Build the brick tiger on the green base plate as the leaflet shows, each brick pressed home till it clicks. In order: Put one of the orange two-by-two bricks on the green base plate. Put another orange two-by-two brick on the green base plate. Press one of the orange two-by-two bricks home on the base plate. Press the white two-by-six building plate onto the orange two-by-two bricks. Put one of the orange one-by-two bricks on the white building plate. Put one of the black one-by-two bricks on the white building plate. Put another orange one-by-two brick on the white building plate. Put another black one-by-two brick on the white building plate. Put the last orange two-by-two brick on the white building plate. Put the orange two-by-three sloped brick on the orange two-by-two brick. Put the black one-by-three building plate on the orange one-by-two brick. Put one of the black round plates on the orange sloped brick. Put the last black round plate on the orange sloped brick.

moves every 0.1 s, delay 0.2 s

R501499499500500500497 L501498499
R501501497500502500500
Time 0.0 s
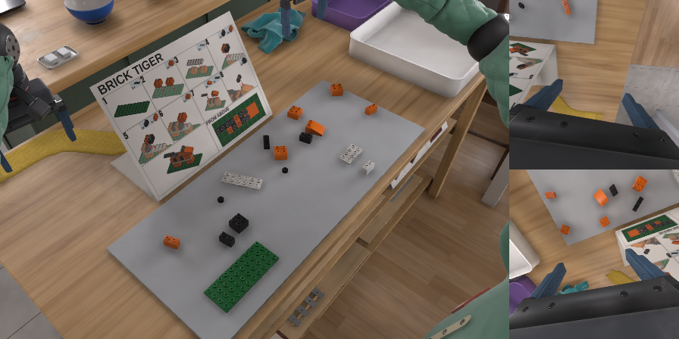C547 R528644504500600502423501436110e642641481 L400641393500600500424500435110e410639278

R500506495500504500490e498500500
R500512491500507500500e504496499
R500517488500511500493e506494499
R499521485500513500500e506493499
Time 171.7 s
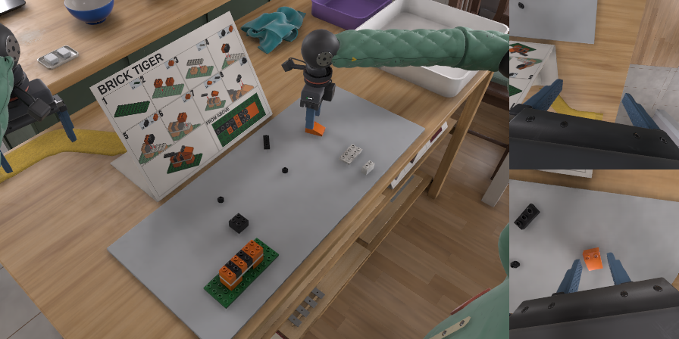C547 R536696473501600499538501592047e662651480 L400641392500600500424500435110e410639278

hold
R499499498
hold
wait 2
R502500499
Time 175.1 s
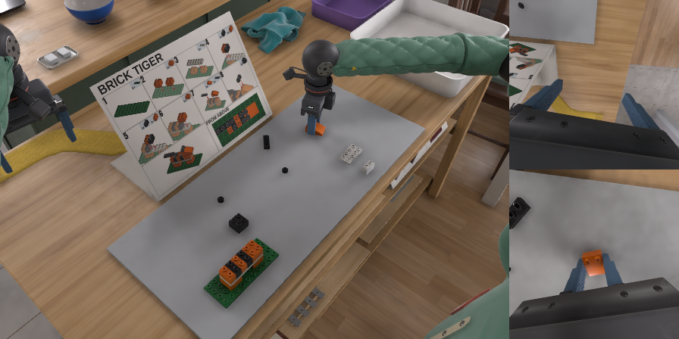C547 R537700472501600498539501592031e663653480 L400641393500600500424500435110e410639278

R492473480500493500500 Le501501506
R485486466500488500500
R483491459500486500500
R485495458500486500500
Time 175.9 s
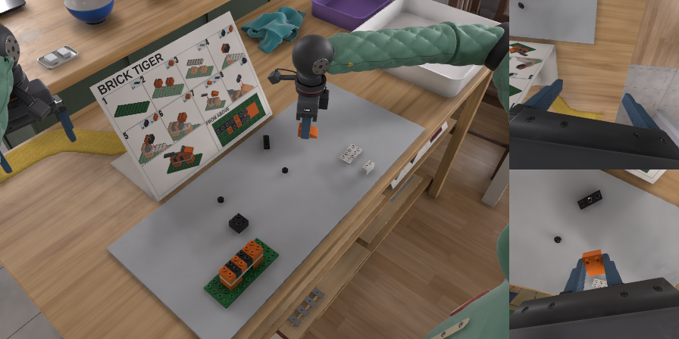C547 R528686448502600500510500599031e646646481 L400641392500600500424500435110e410639277

R484495459500486500500
R483495458500485500500e463497500
R483495458500485500500
R484495458499486501500
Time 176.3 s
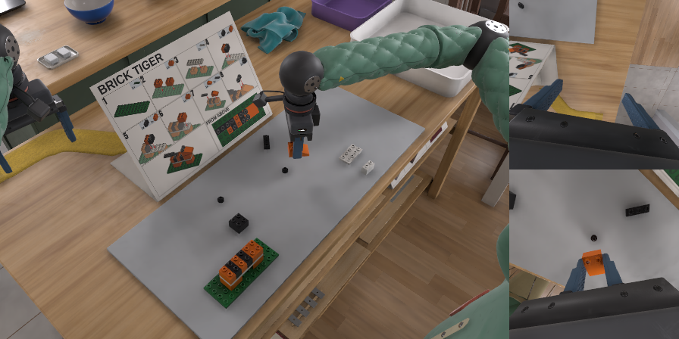C547 R520684429502600500488500599031e631644481 L400641392500600500424500435110e410638277

R484496458499486501500
R484497459500485500500
R484498458500485500500
R484498458500485500500
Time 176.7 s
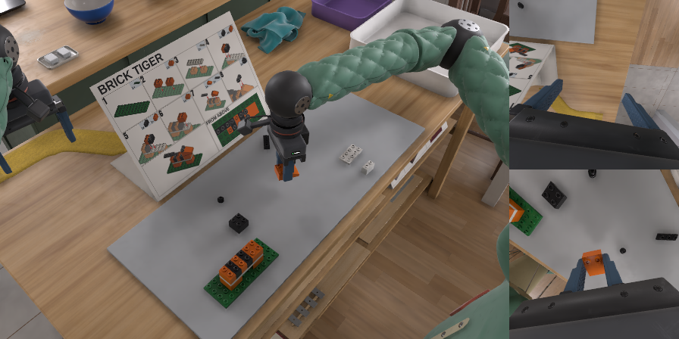C547 R513683413502600500469501595031e618643480 L400642392500600500424500435110e410638277

R485498458500486500500e457500489
R484498456499485500500e456499487
R484498457499485501500
R485499459500486501500
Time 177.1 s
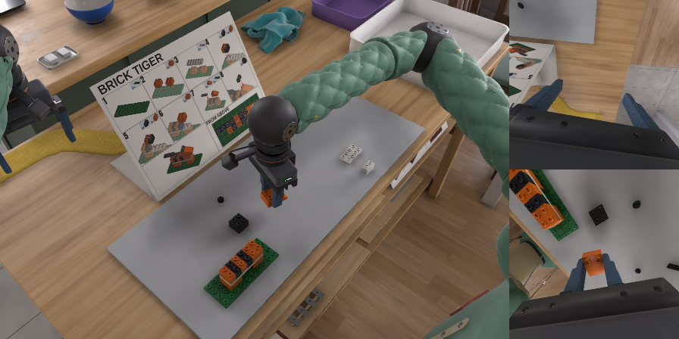C547 R505682392502600501446501584031e594641474 L399641392500600500424500435110e410638277

R486501463500487500500
R488504469500489500500
R493508480499493500500
R498509492
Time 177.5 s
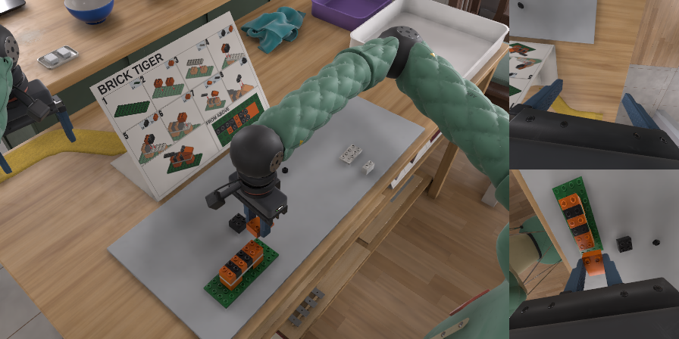C547 R498683375502600501429501570031e577642467 L399642392500600500424500435110e410638278

R501506499500499501500
R501501500
hold
hold
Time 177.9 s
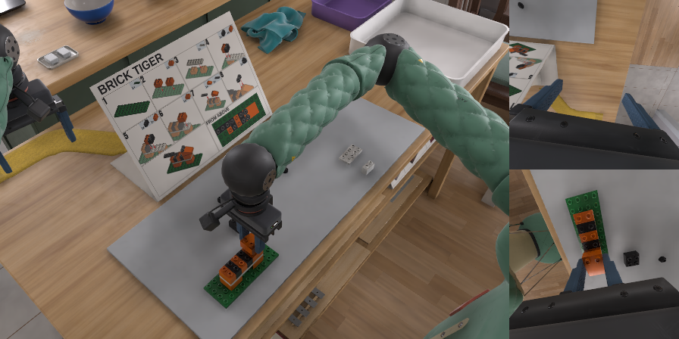C547 R496687371502600501426501567031e576644467 L400641393500600500424500435110e410638278

R502501500
R502504501
hold
hold
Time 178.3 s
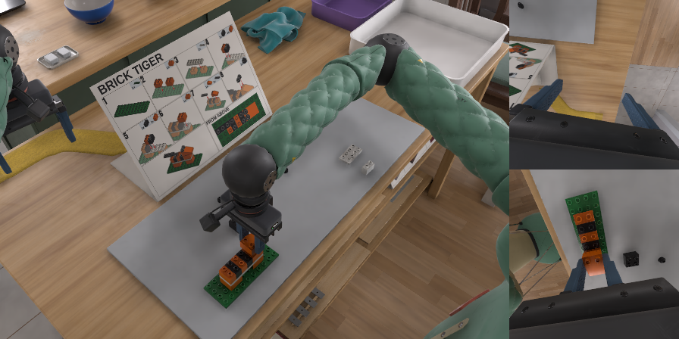C547 R496687371502600501426501567031e576644467 L399641392500600500424500435110e410638277

hold
R501499499
R502502499
R502504500
R502505500
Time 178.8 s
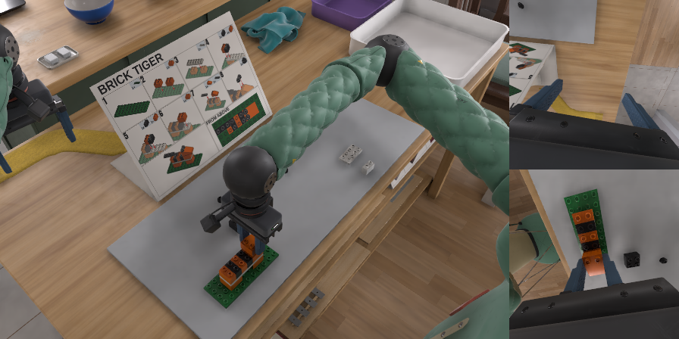C547 R496688371502600501426500567031e576645467 L400641392500600500424500435110e410638277

R502507500
R502507500
R501507500
R501509500
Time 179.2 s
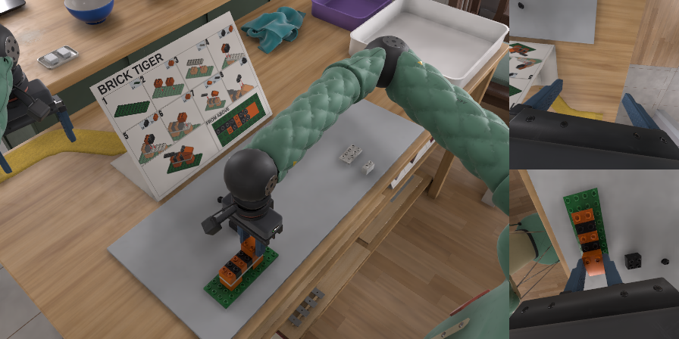C547 R496689371501600501426500567031e576645467 L400641392500600500424500435110e410638278

hold
R502510500
hold
hold
